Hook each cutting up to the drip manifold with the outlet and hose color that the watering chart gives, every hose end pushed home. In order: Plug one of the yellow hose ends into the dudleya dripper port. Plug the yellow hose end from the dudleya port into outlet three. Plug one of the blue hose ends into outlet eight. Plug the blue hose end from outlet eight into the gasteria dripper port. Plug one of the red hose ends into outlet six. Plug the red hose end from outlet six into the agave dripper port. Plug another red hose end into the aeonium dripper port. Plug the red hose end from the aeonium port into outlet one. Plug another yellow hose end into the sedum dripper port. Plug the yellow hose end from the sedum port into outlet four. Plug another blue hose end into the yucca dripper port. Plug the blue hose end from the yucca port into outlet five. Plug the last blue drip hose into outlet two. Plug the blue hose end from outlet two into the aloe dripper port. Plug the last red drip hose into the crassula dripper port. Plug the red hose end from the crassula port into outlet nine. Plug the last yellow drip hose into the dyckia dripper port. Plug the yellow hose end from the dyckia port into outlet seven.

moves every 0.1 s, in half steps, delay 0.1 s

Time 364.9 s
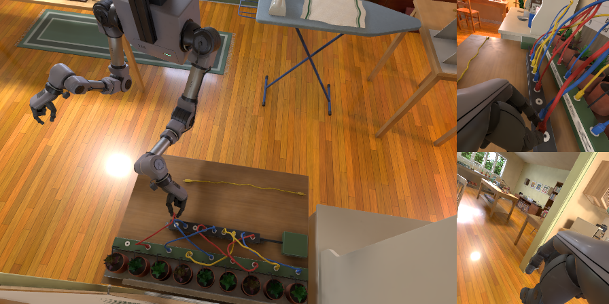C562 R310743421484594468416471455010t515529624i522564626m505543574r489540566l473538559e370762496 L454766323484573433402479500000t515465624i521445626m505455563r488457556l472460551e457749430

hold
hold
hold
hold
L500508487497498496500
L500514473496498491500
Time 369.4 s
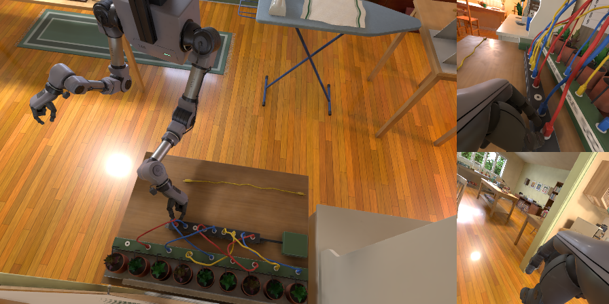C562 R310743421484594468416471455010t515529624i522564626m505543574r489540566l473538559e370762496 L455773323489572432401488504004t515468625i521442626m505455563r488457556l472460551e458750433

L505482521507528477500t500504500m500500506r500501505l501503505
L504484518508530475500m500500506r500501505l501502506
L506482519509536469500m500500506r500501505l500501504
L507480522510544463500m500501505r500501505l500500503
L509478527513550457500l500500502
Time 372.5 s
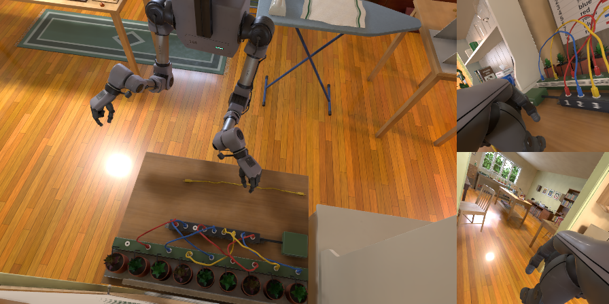C562 R381743420488594467421471445010t515529624i522564626m505543574r489540566l473538559e432761501 L539763353505590456434536566011t515472625i522435626m505457574r489459566l473462559e531759465

B462560520
B463558519
B464556518
B466553516
B469549515
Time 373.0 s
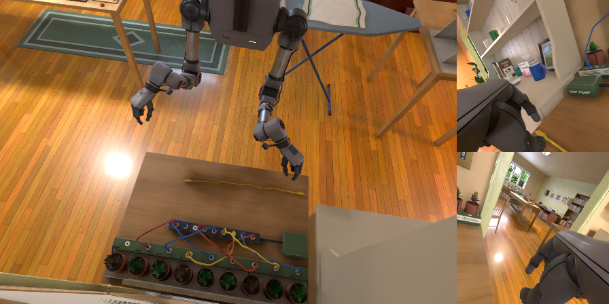C562 R419743422490594466425471441010t515529624i522564626m505543574r489540566l473538559e461761506 L580763365508590456430536561011t515472625i522435626m505457574r489459566l473462559e562759476

B472543514
B476537513
B480532511
B484526508
B489519505
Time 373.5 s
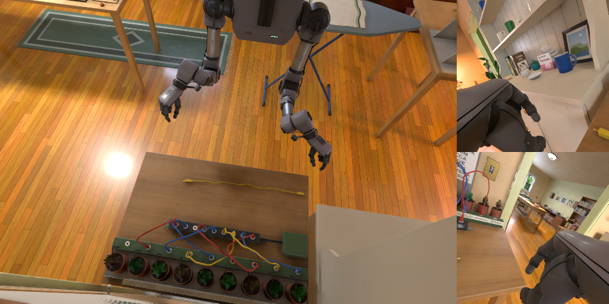C562 R448743426492594466428471437010t515529624i522564626m505543574r489540566l473538559e490761513 L613763377510590457427536558011t515472625i522435626m505457574r489459566l473462559e592759488

B494511503
hold
hold
hold
hold
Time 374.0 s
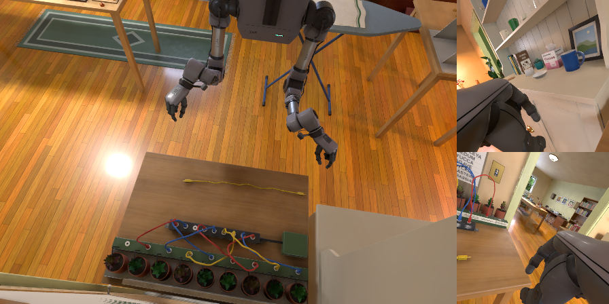C562 R451743427492594466428471437010t515529624i522564626m505543574r489540566l473538559e493762514 L615763378510590457427536558011t515472625i522435626m505457574r489459566l473462559e595759489

hold
R505502478503496506500 L496500491504506493500
R511506454508490515500 L490500481507512486500
R518508426513484523500 L483498468512518477500
R522512410517480529500 L475498462516522470500
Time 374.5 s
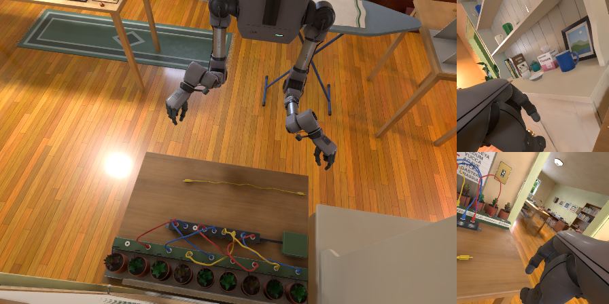C562 R453744418485594470436468430010t515529624i522564626m505543574r489540566l473538559e499759506 L614763375516590461435540565011t515472625i522435626m505457574r489459566l473462559e594757486

R525514396518478534500 L465500455518528464500
R526514389517476536500 L458500451521532459500
R528516386519474537500 L454502449522534457500
R525522387519474537500 L453506451522536457500
R523534390520472540500 L451512455522536457500
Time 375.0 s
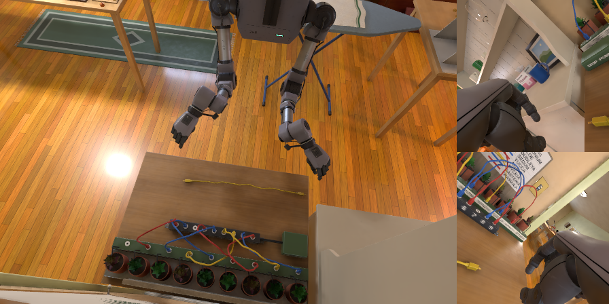C562 R458748392463591481461466415010t515529624i522564626m505543574r489540566l473538559e508752490 L605763363537588470468543585011t515472625i522435626m505457574r489459566l473462559e589752478

R525548396521470542500 L452520457523536456500
R519566420520472540500 L456530464521534459500
R515584440519474537500 L461540471521534459500
R510588463515476532500 L468542479518530464500
R508584475513480527500 L474540484515524472500
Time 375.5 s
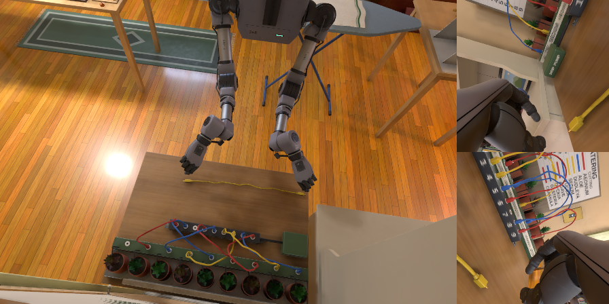C562 R463765369435574484497477403010t515529624i522564626m505543574r489540566l473538559e508744479 L594771353562573471515525596011t515472625i522435626m505457574r489459566l473462559e584745468

R504566484510486519500 L480530490510516480500
R502546488506490514500 L486522493506512488500
R501522494 L491512495503508495500
hold
R500502500500498500500 L500500500500500500500
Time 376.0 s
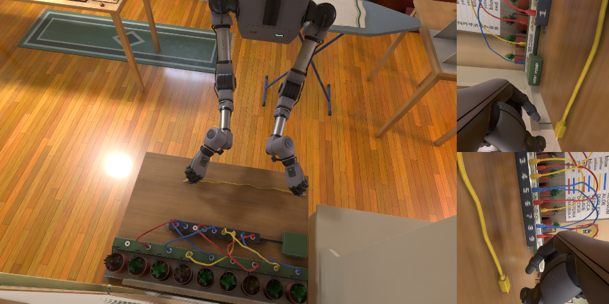C562 R464775367428567483507482402010t515529624i522564626m505543574r489540566l473538559e507743478 L591775351567567469527517595011t515472625i522435626m505457574r489459566l473462559e584744467

hold
hold
hold
hold
R499514502 L496512503500496500500
R501526503501502498500 L494524503500494500500
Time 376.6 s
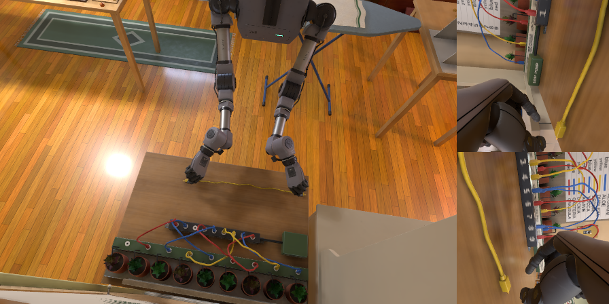C562 R464776367428567482508482402010t515529624i522564626m505543574r489540566l473538559e506743478 L590776351568567470525517595011t515472625i522435626m505457574r489459566l473462559e583744467

R501534503 L494530503
R502528501 L496528503500498500500
R500524500 L499524502
R500518500 L500520500
R500510500
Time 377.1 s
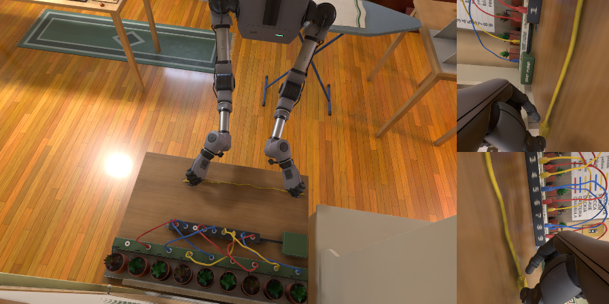C562 R464783367428568483507483402010t515529624i522564626m505543574r489540566l473538559e505743478 L589783352568567471523517596011t515472625i522435626m505457574r489459566l473462559e584743465

R500504500
hold
L500502500
hold
Rt500501500i500498500 Lt500497500i500503500
R500500500t500504500i500494500 L502502501t500494500i499506500
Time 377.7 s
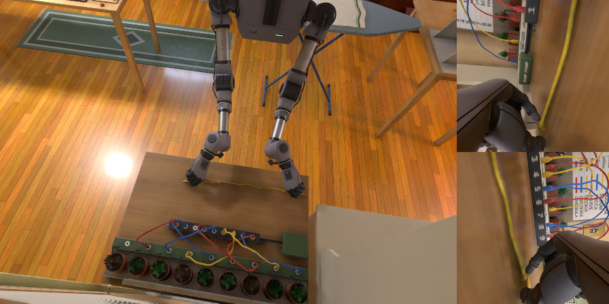C562 R464784367428568483507483402010t515529624i522564626m505543574r489540566l473538559e505743478 L589784352568567471523517596011t515472625i522435626m505457574r489459566l473462559e584743465

R498502499 Lt500494500i499507500
Rt500504500i500494499 L502502501t500494500i499507500
Rt500504500i499494499 L500502500t500494500i499507500
Rt500504500 Lt501496499i500506498
R499498502t501504499i500496499 L500500500t502487495i499513494m500500498r500500498l500500499
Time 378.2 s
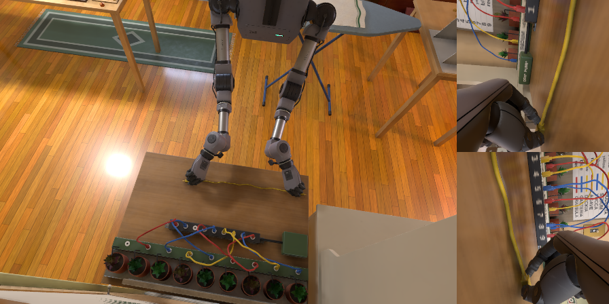C562 R464784367428568483507483402002t515533624i521557626m505543574r489540566l473538559e504743478 L590784352568567471523518596001t514466625i521443627m505457574r489459566l473462559e584743465

R499496502t501512496i499488495m500500498r500500498l500500498 L500498500t503479491i498520489m500500497r500500497l500500497
R500494500t502519493i498482492m500500497r500500497 L500494500t503476490i498522489m500500497
Rt501511496i499490495m500500497l500500497 L501494498t505477491m500500497r500500497l500500498
Rt503507498i499492497m500500497r500500497 Lm500500497r500500497l500500498
Rm500500497r500500497l500500498 Lt508479492m500500497l500500498
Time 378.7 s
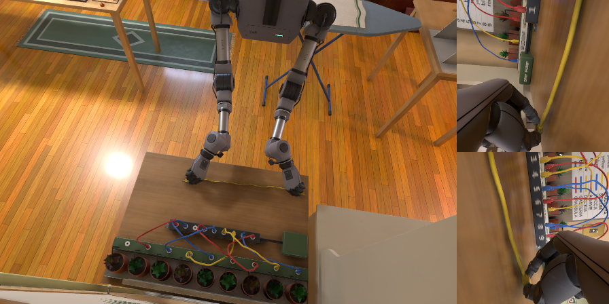C562 R464783367428568483507483402000t513535624i521556625m505543571r489540563l473538557e505743478 L590783352568567471523517596000t511463624i521445625m505457570r489459562l473462556e584743465

Rm500500497l500500498 Lm500500497r500500497l500500498
Rm500500497r500500497l500500498
Rt502506498i500494497 Lm500500497r500499497l500499498
R499502502t501502499i500498499m500500501r500500501l500500501
R499504502t499500500i500501500
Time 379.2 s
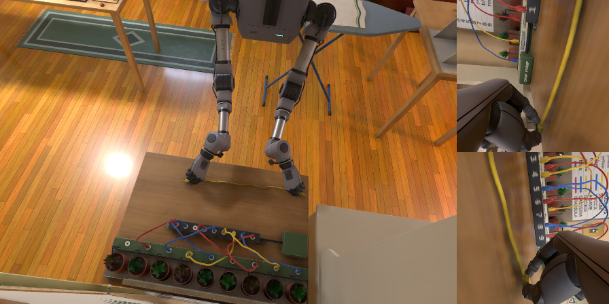C562 R464783367428568483507483402001t514534624i521556625m505543567r489540559l473538554e505743478 L590783352568567471523517596000t512463624i521445625m505456565r488459557l473462553e584743465

R500504500t500499500 Lt508478491m500499498r500499499l500499498
Ri500501500
Rt500499500
Rt500497500i500502500
Ri500502500
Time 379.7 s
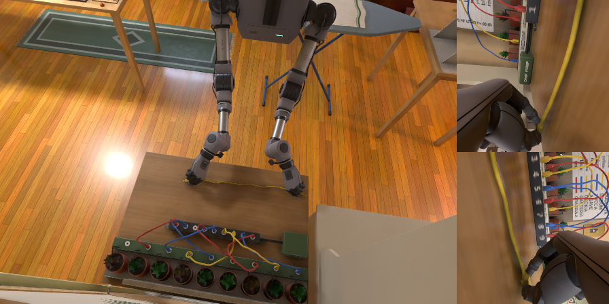C562 R464784367428568483507483402004t514532624i521558625m505543568r489540561l473538555e505743478 L590783352568567471523517596000t512463624i521444625m505456563r488458556l472461551e584743465

Ri500502500m500500501 Lt509479491i498522489r500499499l500499500
Rt501500500i500502500m500500503r500500503l500500502
Rt501501500i500499500m500500506r500500505l500500504
R502500501t501504500i500496500
R502502501
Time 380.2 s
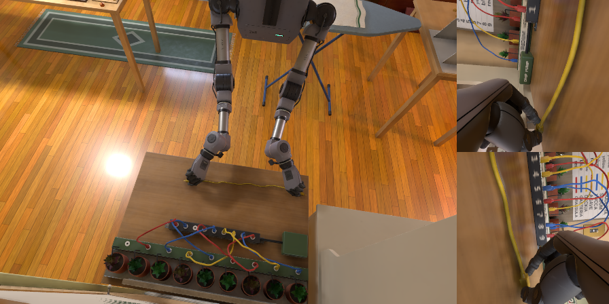C562 R464784367428568483507483402006t515531624i522560625m505543573r489540565l473538558e505743478 L590783352568567471523517596000t513463624i521444625m505456563r488457555l472460551e584743465

Rt500504500i500496500
Rt500499500i500499500
Rt501507498i500492497m500500499r500500499l500500499
R500498500t502516495i499484493m500500497r500500497l500500497
R500496500t502522492i498480490
